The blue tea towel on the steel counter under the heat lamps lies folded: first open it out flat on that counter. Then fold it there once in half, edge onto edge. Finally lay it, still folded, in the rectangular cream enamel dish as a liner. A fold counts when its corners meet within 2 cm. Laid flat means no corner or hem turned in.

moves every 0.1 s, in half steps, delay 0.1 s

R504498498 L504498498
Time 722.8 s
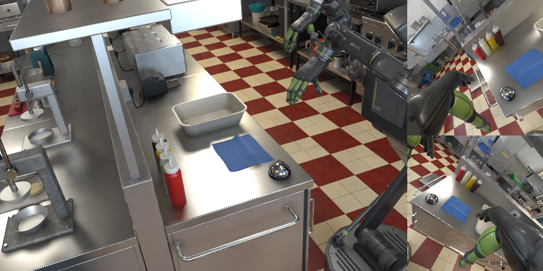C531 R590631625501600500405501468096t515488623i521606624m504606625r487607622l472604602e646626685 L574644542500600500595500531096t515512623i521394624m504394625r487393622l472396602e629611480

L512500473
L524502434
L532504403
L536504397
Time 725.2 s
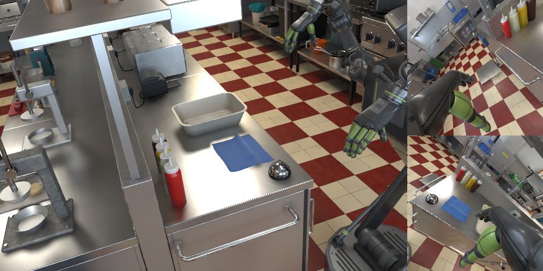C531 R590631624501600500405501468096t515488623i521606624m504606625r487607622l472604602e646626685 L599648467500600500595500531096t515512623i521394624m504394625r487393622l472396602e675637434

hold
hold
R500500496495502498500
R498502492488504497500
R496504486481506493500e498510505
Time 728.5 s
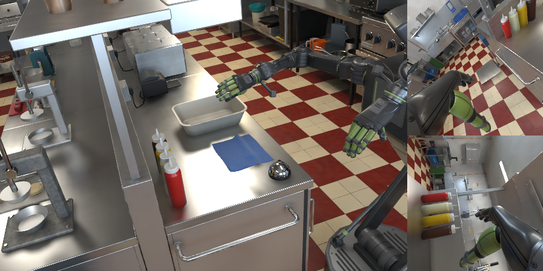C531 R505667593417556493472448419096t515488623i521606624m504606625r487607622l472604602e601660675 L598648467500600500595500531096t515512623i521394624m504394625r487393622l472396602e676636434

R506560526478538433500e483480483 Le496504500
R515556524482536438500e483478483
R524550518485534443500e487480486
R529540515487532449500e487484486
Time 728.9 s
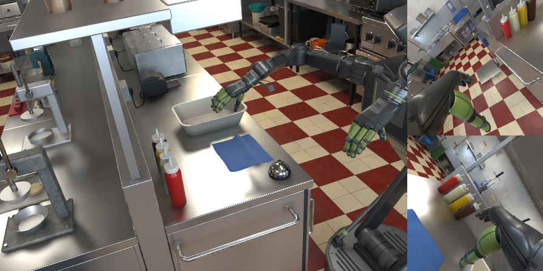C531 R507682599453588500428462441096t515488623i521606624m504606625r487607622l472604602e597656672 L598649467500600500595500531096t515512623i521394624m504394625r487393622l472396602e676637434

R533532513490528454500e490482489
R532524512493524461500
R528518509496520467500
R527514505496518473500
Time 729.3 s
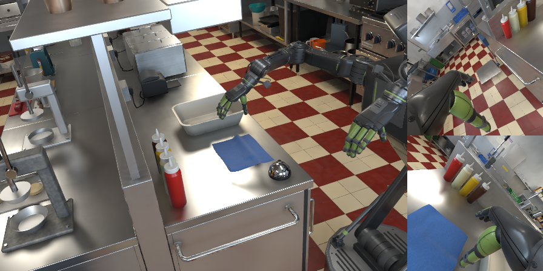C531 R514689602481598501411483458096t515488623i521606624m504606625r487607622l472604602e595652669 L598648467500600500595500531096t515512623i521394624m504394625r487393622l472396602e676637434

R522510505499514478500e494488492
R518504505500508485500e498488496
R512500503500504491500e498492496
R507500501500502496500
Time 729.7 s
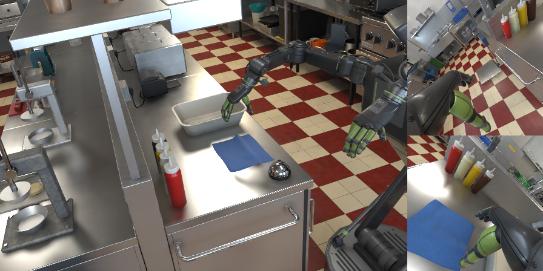C531 R519692603499600500405499468096t515488623i521606624m504606625r487607622l472604602e594651668 L598649467500600500595500531096t515512623i521394624m504394625r487393622l472396602e676637434

hold
hold
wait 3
R504496500
hold
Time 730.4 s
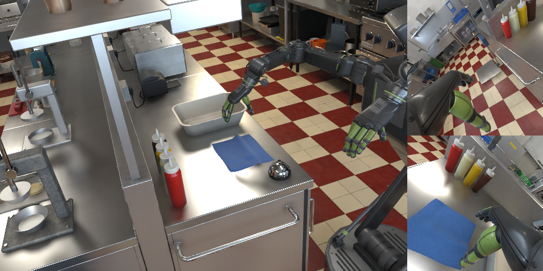C531 R519692603500600500405500469096t515488623i521606624m504606625r487607622l472604602e594650668 L598648467500600500595500531096t515512623i521394624m504394625r487393622l472396602e676637434

hold
hold
R503528472
R503560446499498503500
R504574432
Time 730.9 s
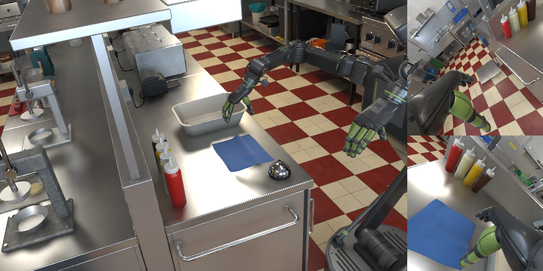C531 R520694601500600500405500469096t515488623i521606624m504606625r487607622l472604602e593651667 L598648468500600500595500531096t515512623i521394624m504394625r487393622l472396602e676637434

R505574434500496500500
R503570441500496500500
R504566452
R505560467e482518475
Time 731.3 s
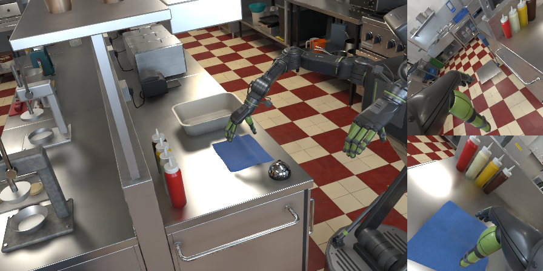C531 R520711587500600500406500466096t515488623i521606624m504606625r487607622l472604602e587655660 L598649467500600500595500531096t515512623i521394624m504394625r487393622l472396602e676637434

R503554483e487514482
R501544493
R502538499
R501528502501498502500
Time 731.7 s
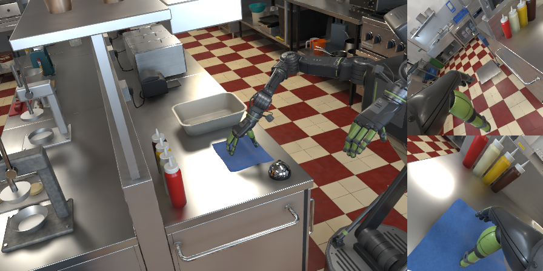C531 R521723582500600500406500466096t515488623i521606624m504606625r487607622l472604602e584659655 L598648467500600500595500531096t515512623i521394624m504394625r487393622l472396602e676637434

R501520502
R503510501
R503502501
hold
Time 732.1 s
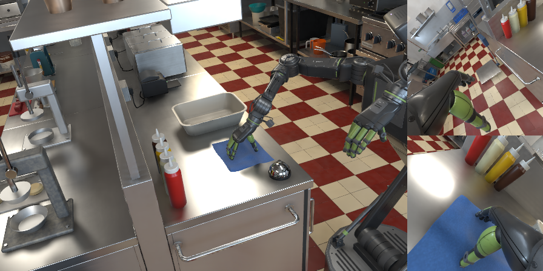C531 R520728582499600500406499465096t515488623i521606624m504606625r487607622l472604602e583661655 L598649467500600500595500531096t515512623i521394624m504394625r487393622l472396602e676637434

hold
R483500497
R465502492
R455502488
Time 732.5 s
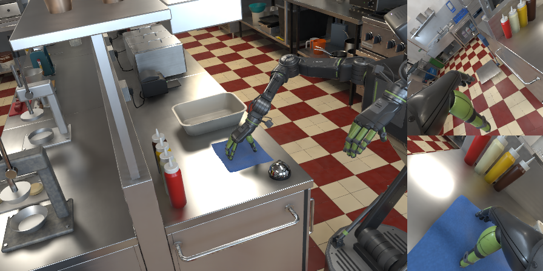C531 R518728581499600500406499465096t515488623i521606624m504606625r487607622l472604602e583661654 L599648467500600500595500531096t515512623i521394624m504394625r487393622l472396602e676637434

R453502489
R453500489499498498500
R453500489
R453500489e482502457
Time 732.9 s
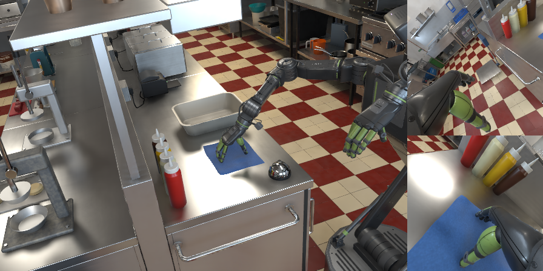C531 R507728578500600500407499465096t515488623i521606624m504606625r487607622l472604602e579662647 L598649467500600500595500531096t515512623i521394624m504394625r487393622l472396602e676637434

R456502490e484500457
R473500495
R493500499500500500500
hold
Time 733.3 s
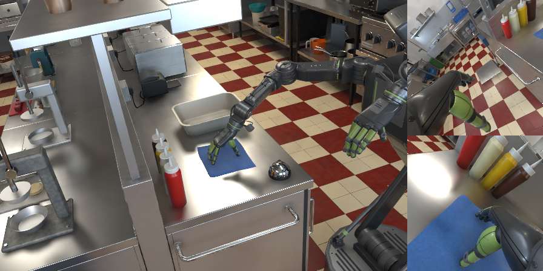C531 R500728576500600500407499464096t515488623i521606624m504606625r487607622l472604602e576662639 L598649467500600500595500531096t515512623i521394624m504394625r487393622l472396602e676636434

hold
hold
R501478502m500500501
R502454504
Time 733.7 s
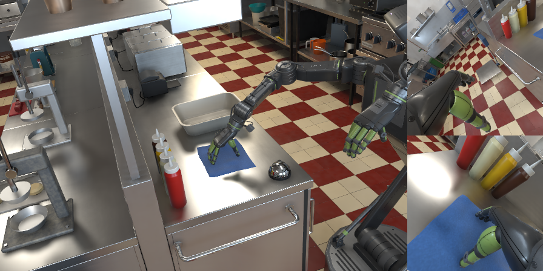C531 R500728576499600500407499464096t515488623i521606624m504607625r487607622l472604602e576663639 L598649467500600500595500531096t515512623i521394624m504394625r487393622l472396602e676636434

R501442513
R505446524503500501500
R507452543507502501500m500500499
R505456557510504502500
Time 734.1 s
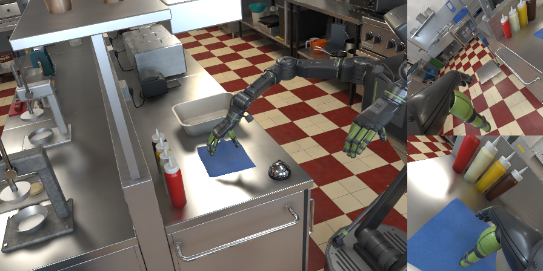C531 R500718579499600501407499464096t515488623i521606624m504607626r487607622l472604602e577659642 L598649467500600500595500531096t515512623i521394624m504394625r487393622l472396602e676636434

R503460569511504504500
R505462573511504504500e519476535
R507464576511504504500
R506466570510504502500
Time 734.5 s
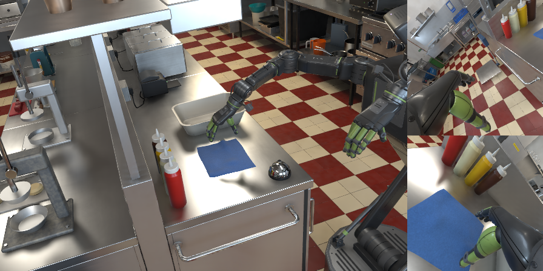C531 R500709595496600509405499468096t515488623i521606624m504607625r487607622l472604602e581654650 L598649467500600500595500531096t515512623i521394624m504394625r487393622l472396602e676637434

R504478542
R502490514503502501500
hold
R502498499
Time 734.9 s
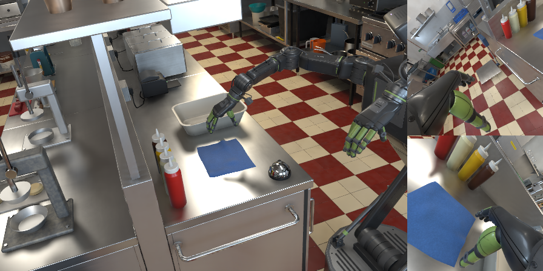C531 R500705603495599513405499469096t515488623i521606624m504607625r487607622l472604602e584652655 L598648467500600500595500531096t515512623i521394624m504394625r487393622l472396602e676637434

R503502501t500505501i500495501m500493500r500494500l500496502
R499514507500502500500t500511501i500488501m500487500r500488500l500491505
R493530514500506500500t500514501i500486501m500487500r500488500
R491538518500508500500t500513500i500488500m500487500r500488500l501494503
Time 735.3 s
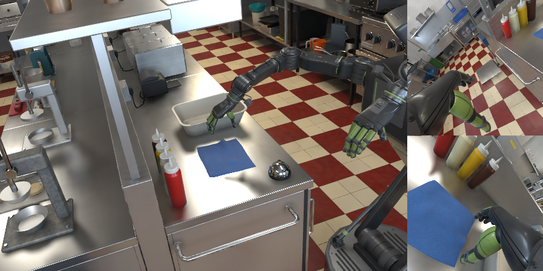C531 R500707604495599513404499471086t515496624i521596626m504597625r488598622l472598605e584653655 L598648467500600500595500531096t515512623i521394624m504394625r487393622l472396602e676637434

R492538517500508500500t500512500i500489500m500488500r500488500l501491503
R495536513500506500500t500512500i500489500m500488500r500488500l501490502
R498532510500504500500t500507500i500498500m500499500r500494500l500491501
R499528507t501520498i500492500m500496500r500495500l500494500
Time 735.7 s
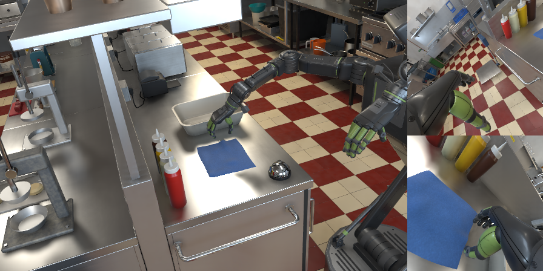C531 R498716607497599513403500475056t515511624i521582626m504582625r488583622l473587609e583656655 L598648467500600500595500531096t515512623i521394624m504394625r487393622l472396602e676637434

R500526504t500503500i500497500m500499500
R501526502t501516497i500488498m500492499l500498500
R502524499t499492501i500501500m500498500
R502520499
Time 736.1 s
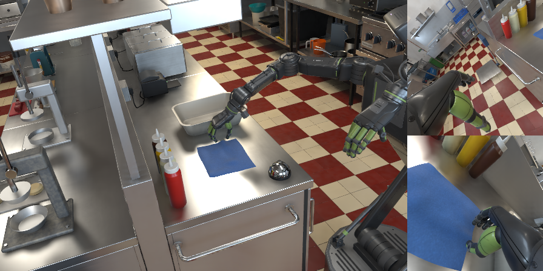C531 R498722608497599513403500476037t516524623i521574625m504578625r488580622l473582609e583659654 L598648467500600500595500531096t515512623i521394624m504394625r487393622l472396602e676637434

R502516499t499490501e497502497
R503508501e498498496
hold
hold
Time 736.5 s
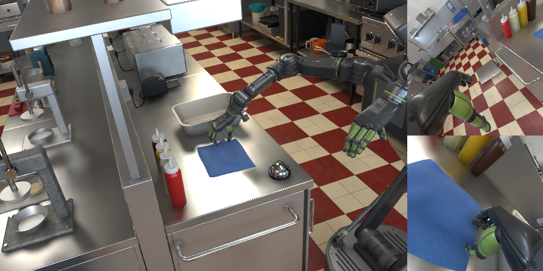C531 R498726608497599513403500476050t515515624i521579626m504579625r488580622l473582609e583660653 L598648467500600500595500531096t515512623i521394624m504394625r487393622l472396602e676637434

hold
R504498500499500503500t500506500i500495500m500495500r500495500l500494500
R504500500498500505500
R504500500i500494500m500495500r500495500l500494500
Rt500504500i500494500m500495500r500495500l500495500
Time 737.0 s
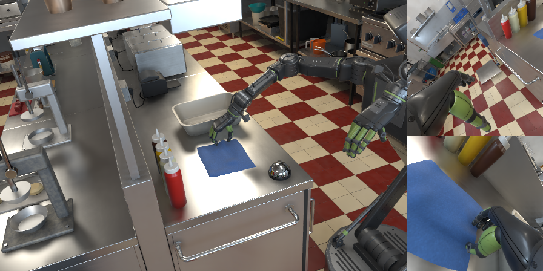C531 R498726608495599512403498476041t515519624i521575626m504575625r488576622l473576609e583660654 L598648467500600500595500531096t515512623i521394624m504394625r487393622l472396602e676637434

Rt500504500i500494500m500495500r500495500l500494500
Ri500494500m500495500r500495500l500495500
Rt500504500i500494500m500495500r500495500l500495500
Rt500504500i500494500m500495500r500495500l500495500
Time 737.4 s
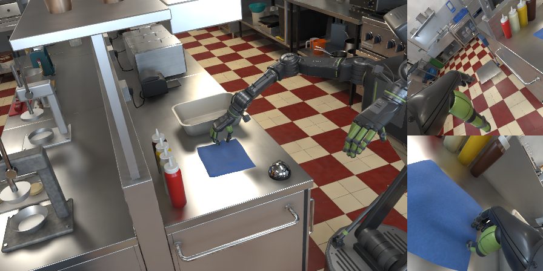C531 R498726608494599512403498476031t515523624i521568626m504570625r488570622l473570609e583660655 L598648467500600500595500531096t515512623i521394624m504394625r487393622l472396602e676637434

Rt500504500i500494500m500495500r500495500l500495500
R503496501t500504500i500494500m500495500r500495500l500495500
Rt500505500i500493500m500495500r500495500l500495500
R503496501t500505500i500493499m500495500r500495500l500495500
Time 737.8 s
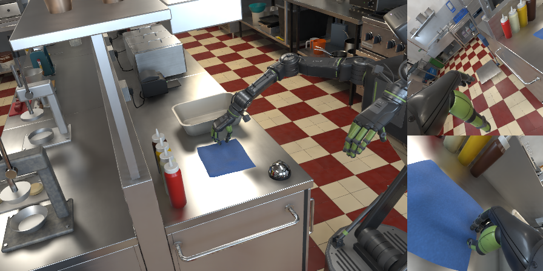C531 R498726608494599512403498476018t515528624i521560626m504563625r488563622l472564609e583660655 L598648467500600500595500531096t515512623i521394624m504394625r487393622l472396602e676637434

R503496501t500505500i500493499m500495500r500495500l500495500
Rt500505500i500494500m500495500r500495500l500495500
R502494499t500505500i500496500m500495500r500495500l500495500
Rt500505500m500495500r500494500l500495500
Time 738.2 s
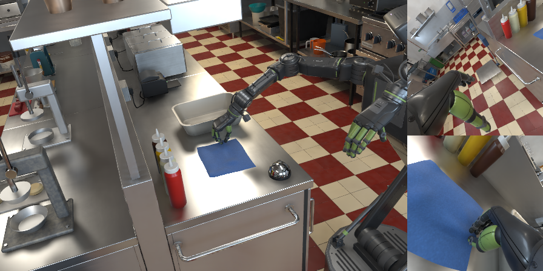C531 R498726608494599512403498476005t515534624i521552626m504556625r488557622l472557609e583660655 L598648467500600500595500531096t515512623i521394624m504394625r487393622l472396602e676637434

Rt500505500m500495500r500495500
R503498501t500505500
Rt500505500
Rt500506498i500496499m500498499r500495500l500496500
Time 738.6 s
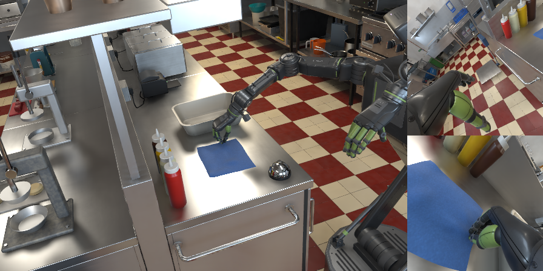C531 R498725608494599512403498476000t515539625i521551625m504551625r488551622l472553609e583660655 L598648467500600500595500531096t515512623i521394624m504394625r487393622l472396602e676637434

Rt502519492i499488495m500495497
Rt504532483i498480491m501491495
Rt506539476i497476487m501489494
Ri497476488
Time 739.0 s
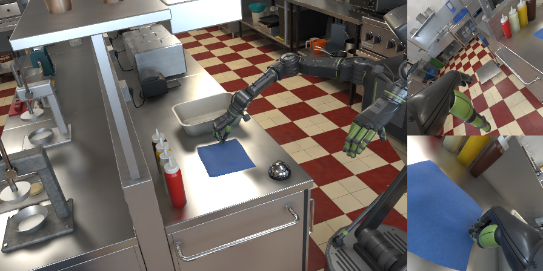C531 R498725608494599512403498476000t514545623i521550626m505549624r488547622l472549609e583660655 L598648467500600500595500531096t515512623i521394624m504394625r487393622l472396602e676637434

Rt507534478
R504490498
R504478494t507534478i497475487m501489494
R505466487
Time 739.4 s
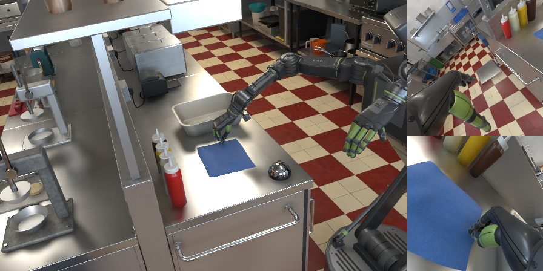C531 R498724607494599512403498476000t514547622i521550626m504549624r488547622l472549609e584660655 L598648467500600500595500531096t515512623i521394624m504394625r487393622l472396602e676637434

R506462480t504518492i498487494m501495498r500504500l501504500
R508462474t504509496i499493496m502498499
R509460472t504510496i499492496
R509466476t505518492i499486494m501495497l500501500
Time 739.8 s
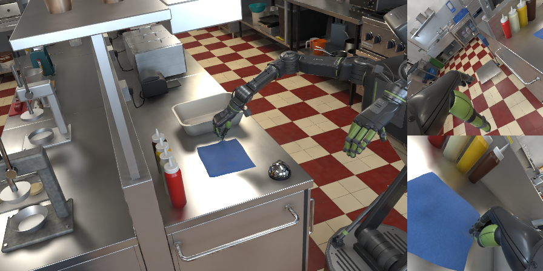C531 R499717603494599512403497476000t513548622i521551626m503549625r488550622l473553609e583657654 L598648467500600500595500531096t515512623i521394624m504394625r487393622l472396602e676637434

R505480487t504521489i498484493m501494497
Rt503513493i500489495m501496498
Rt502502498i500495498m500499500
Rt500495501i499501501m500501501
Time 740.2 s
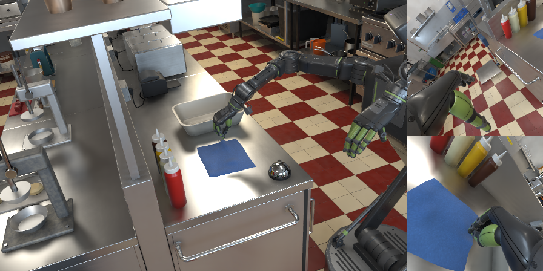C531 R500713600494599513403497476000t514549621i523550625m503550625r488551622l473553609e583656653 L598649467500600500595500531096t515512623i521394624m504394625r487393622l472396602e676637434

hold
Rt500497500m499501500
R503504505t500491501i501504501m499507501r499506501l499506501
R501510511t500478502i501517502m498519502r500514501l498517502
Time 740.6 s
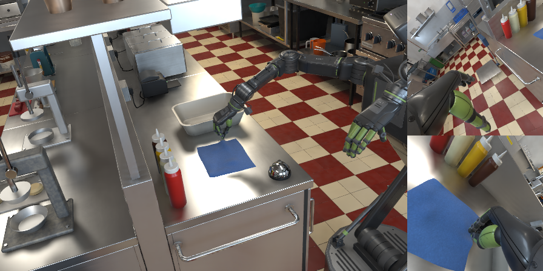C531 R500714600494599512403498476000t514545622i523552626m503550625r488551622l473553609e583656653 L598648467500600500595500531096t515512623i521394624m504394625r487393622l472396602e676637434

R498514514t500470501i501524501m499528501r500523500l499525500
R498514514501500502500t500476500i500522500m501520499r500524499l500518500
R498514514t500487500i498515499m502512499r500516499l501510499
R500514513i498507498m502504499l501506499
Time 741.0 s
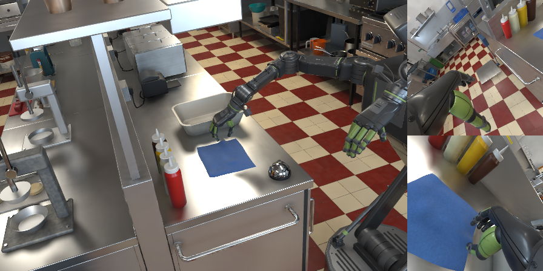C531 R499717603494599513403497476046t514516623i524576627m502577626r487576622l471577610e583657654 L598648467500600500595500531096t515512623i521394624m504394625r487393622l472396602e676637434

R500514513t501499501l501504499
R498512514e500502500
R498512514i499500500
R499512512t501501501i499499500
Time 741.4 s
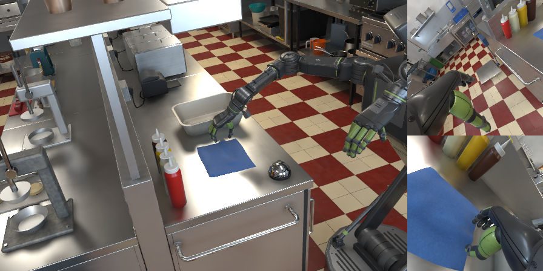C531 R498721606494599513403497476052t514513624i522580626m504580626r487580622l472582609e583658655 L598648467500600500595500531096t515512623i521394624m504394625r487393622l472396602e676637434

R501514511t501501500
R501514506
R501514502499500503500
R502512499
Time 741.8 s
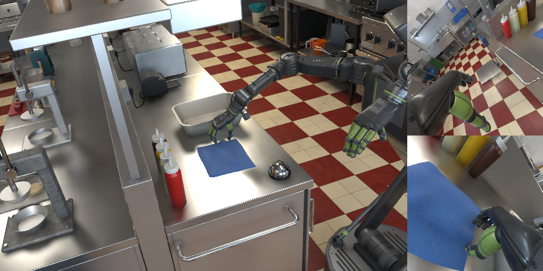C531 R498724608494599513403497476050t515514624i521579626m504580626r487580622l472582609e584659655 L598649467500600500595500531096t515512623i521394624m504394625r487393622l472396602e676637434

R503510501
R503510501
R502510499
R502508499
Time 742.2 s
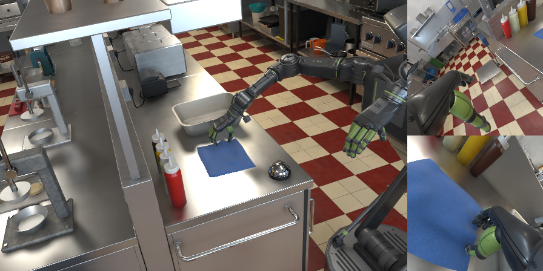C531 R498727608493599512403496476050t515514624i521579626m504580626r487580622l472582609e584661655 L598648467500600500595500531096t515512623i521394624m504394625r487393622l472396602e676637434

hold
hold
hold
R501498502
R501492502
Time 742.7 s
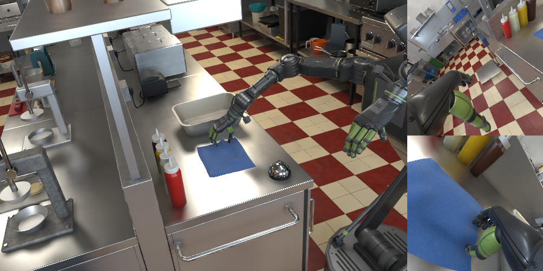C531 R498727608493599512403496476050t514514624i521579626m504580626r487580622l472582609e583661655 L598648467500600500595500531096t515512623i521394624m504394625r487393622l472396602e676637434

R503492501
hold
hold
hold
Rt500512500i500488500m500488500r500488500l500488500
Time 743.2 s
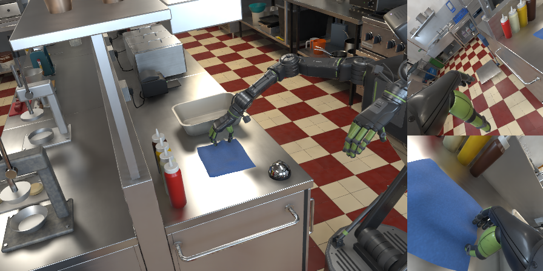C531 R498727608493599512403496476050t515514624i521579626m504580626r487580622l472582609e584661655 L598649467500600500595500531096t515512623i521394624m504394625r487393622l472396602e676637434

hold
Rt500504500i500498500m500499500r500494500l500494500
Rt501517496i500492498m500496498r500497500l500498500
Rt500502499i500496499m500497499
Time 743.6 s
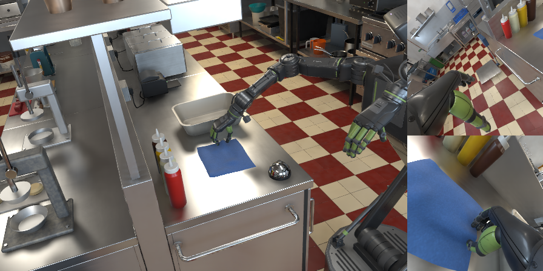C531 R498727608493599512403496476031t515524624i521570626m504570626r487570622l472571609e584661655 L598648467500600500595500531096t515512623i521394624m504394625r487393622l472396602e676637434

Rt501515496i500488497m501492498
Rt499495502i500501501m500499501
Rt500506499i500498500m500499500r500495500l500495500
Rt499492502i500505501m500502501r500500499l500499500
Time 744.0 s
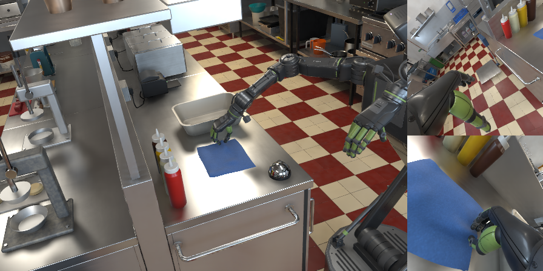C531 R498727608493599512403496476015t516534622i521562624m504566624r487568622l472570609e584661655 L598648467500600500595500531096t515512623i521394624m504394625r487393622l472396602e676637434

Rr500501500
hold
Rt500497501i500501501
hold
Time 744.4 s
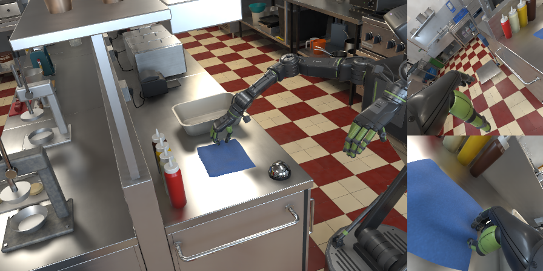C531 R498727608493599512403496476024t515528624i521566625m504567625r487568622l472569609e584661655 L598648467500600500595500531096t515512623i521394624m504394625r487393622l472396602e676637434

Rt500504500i500496500m500495500r500494500l500495500
R503500501t500505500i500494500
Rt500505500m500495500
Rt501503500i500498500m500499500r500495500l501495500
Rt501513497i500494498m500497499r500495500l501495500
